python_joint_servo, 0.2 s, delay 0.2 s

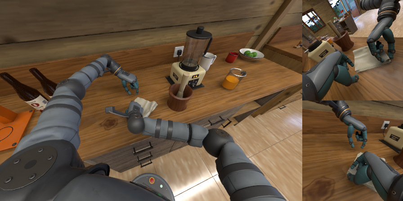R joints 65 -14 -97 89 -164 68 -66, 350 286 24, 0 53 -85, 98 18 11, 7, tips 15 31 124, 15 63 125, 6 43 74, -10 40 66, -21 39 59. L joints 73 53 -71 43 126 -93 -86, 469 321 55, -11 -21 -97, -24 96 -18, 19, tips 15 -23 125, 15 -71 125, 6 -43 74, -10 -40 66, -22 -39 59. Torso joints 732. Camera 125 37 490, 59 28 -76, 43 -90 0
right.servo_j([1.142, -0.238, -1.691, 1.559, -2.854, 1.185, -1.149])
right.gripper.move(0.007)
right.move_thumb(0.015, 0.031, 0.124)
right.move_index(0.015, 0.063, 0.125)
right.move_middle(0.006, 0.043, 0.074)
right.move_ring(-0.010, 0.040, 0.066)
right.move_little(-0.021, 0.039, 0.059)
left.servo_j([1.273, 0.926, -1.234, 0.743, 2.207, -1.623, -1.502])
left.gripper.move(0.019)
left.move_thumb(0.015, -0.023, 0.125)
left.move_index(0.015, -0.071, 0.125)
left.move_middle(0.006, -0.043, 0.074)
left.move_ring(-0.010, -0.040, 0.066)
left.move_little(-0.022, -0.039, 0.059)
torso.move(0.732)

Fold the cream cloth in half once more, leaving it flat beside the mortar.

right.gripper.move(0.000)
right.move_thumb(0.015, 0.036, 0.124)
right.move_index(0.016, 0.056, 0.125)
right.move_ring(-0.010, 0.040, 0.065)
left.gripper.move(0.018)
left.move_little(-0.021, -0.039, 0.060)
